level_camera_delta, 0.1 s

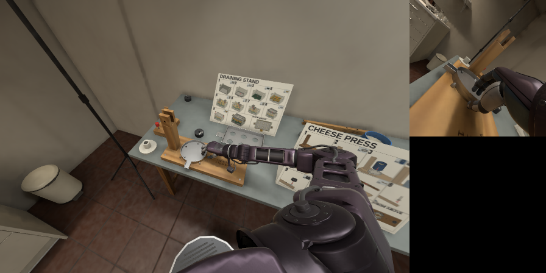R 5 568 390, -42 88 23, -79 -48 38, 20, tips 13 20 105, 19 52 105, 5 53 105, -9 34 54, -18 32 49. Base. Head -24 48. Camera 624, 0 74 67, 100 0 0

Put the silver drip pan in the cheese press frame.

R501468501497505496498t500504500i500500500m500501500l500500500 B500500500
